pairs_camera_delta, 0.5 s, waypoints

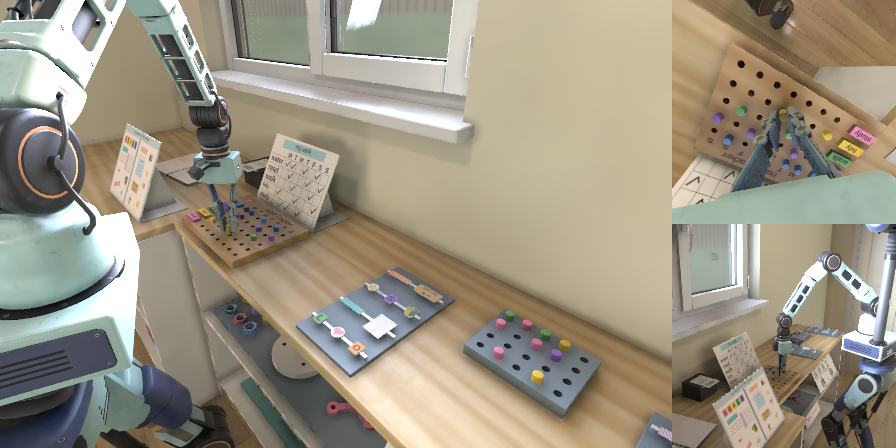R -278 -4 989, 1 88 48, -100 -3 8, 14. Base. Camera 1281, -2 -88 -48

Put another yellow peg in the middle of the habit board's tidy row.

position x=+0 y=+14 z=+8 rotation rx=+0.1 ry=+0.0 rz=+0.0 grip=-6 | base forward=+0 left=+0 turn_left=+0.0
